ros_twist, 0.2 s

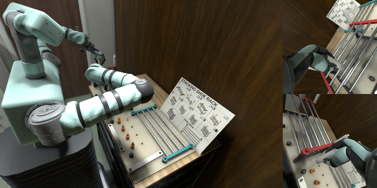R 334 86 247, 1 1 -100, 90 44 2, 14, tips 13 25 104, 20 52 106, 5 52 105. L 366 401 287, 2 -1 -100, -94 33 -3, 14, tips 13 -25 104, 21 -53 106, 5 -51 105. Base. Camera 125 -619 783, 41 69 -60, 88 -47 7

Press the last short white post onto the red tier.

right_twist: {linear: {x: -0.051, y: 0.106, z: 0.056}, angular: {x: 0.01, y: -0.04, z: 0.10}}
right_gripper: {position: 0.000}
right_thumb: {thumb_x: 0.000, thumb_y: 0.000, thumb_z: 0.000}
right_index: {index_x: 0.000, index_y: 0.000, index_z: 0.000}
right_middle: {middle_x: 0.000, middle_y: 0.000, middle_z: 0.000}
left_twist: {linear: {x: -0.061, y: 0.229, z: -0.015}, angular: {x: 0.00, y: 0.02, z: 0.13}}
left_gripper: {position: 0.000}
left_thumb: {thumb_x: 0.000, thumb_y: 0.000, thumb_z: 0.000}
left_index: {index_x: 0.000, index_y: 0.000, index_z: 0.000}
left_middle: {middle_x: 0.000, middle_y: 0.000, middle_z: 0.000}
cmd_vel: {linear: {x: 0.000, y: 0.000}, angular: {z: 0.00}}
